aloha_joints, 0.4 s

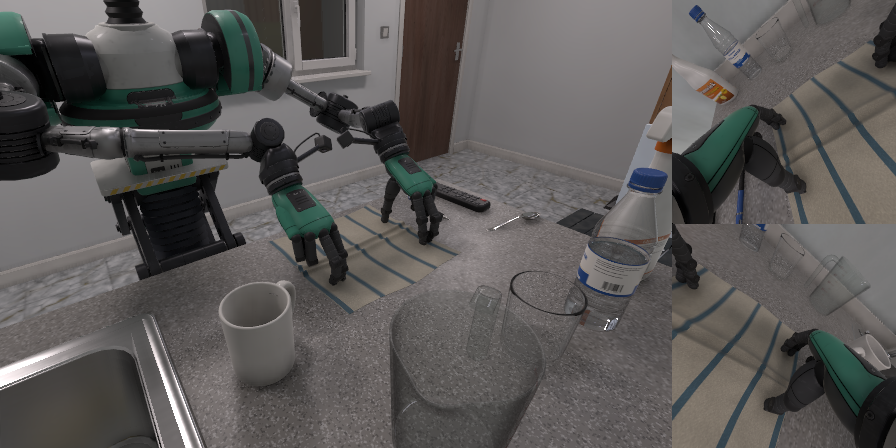R joints 86 5 -96 85 -138 75 -91, 511 127 925, 4 5 -100, 100 2 4, 80, tips 15 -3 124, 24 91 126, 6 91 125, -10 40 66, -21 39 60. L joints 15 56 -11 112 44 -67 29, 508 327 924, 4 -5 -100, -100 -4 -4, 94, tips 15 10 123, 24 -98 126, 6 -98 125, -10 -41 66, -21 -39 59. Torso joints 291. Camera 944 -139 1282, -72 50 -49, 58 82 -2
[0.264, 0.984, -0.191, 1.955, 0.764, -1.168, 0.513, 0.98, 0.015, 0.010, 0.123, 0.024, -0.098, 0.126, 0.006, -0.098, 0.125, -0.010, -0.041, 0.066, -0.021, -0.039, 0.059, 1.496, 0.086, -1.684, 1.485, -2.402, 1.312, -1.586, 0.83, 0.015, -0.003, 0.124, 0.024, 0.091, 0.126, 0.006, 0.091, 0.125, -0.010, 0.040, 0.066, -0.021, 0.039, 0.060, 0.291]

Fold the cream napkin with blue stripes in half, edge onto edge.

[0.268, 0.978, -0.199, 1.944, 0.759, -1.162, 0.509, 0.90, 0.015, 0.003, 0.124, 0.024, -0.098, 0.126, 0.006, -0.098, 0.125, -0.010, -0.041, 0.066, -0.021, -0.039, 0.059, 1.491, 0.082, -1.688, 1.477, -2.405, 1.306, -1.585, 0.77, 0.015, 0.003, 0.125, 0.023, 0.092, 0.126, 0.006, 0.091, 0.125, -0.010, 0.040, 0.066, -0.021, 0.039, 0.060, 0.291]
